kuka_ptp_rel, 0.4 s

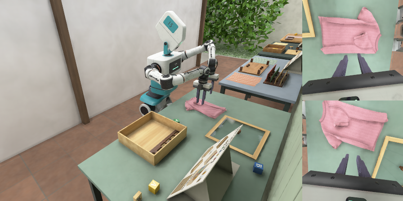R joints 96 37 -86 100 96 -96 -22, 459 -152 122, 0 0 -100, 100 -7 0, 32. L joints 118 20 -114 97 115 -74 -22, 443 64 119, 1 0 -100, -100 2 -1, 40. Torso joints 292. Base. Camera 860 -1332 801, -52 70 -48, 81 59 -3

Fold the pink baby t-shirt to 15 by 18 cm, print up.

R: PTP_REL {A1 -0.32, A2 -1.20, A3 0.44, A4 -5.69, A5 -0.98, A6 -0.82, A7 -18.77}
L: PTP_REL {A1 3.94, A2 -1.08, A3 -1.43, A4 5.90, A5 2.39, A6 2.92, A7 18.19}
SET_torso({t1 -1.4})
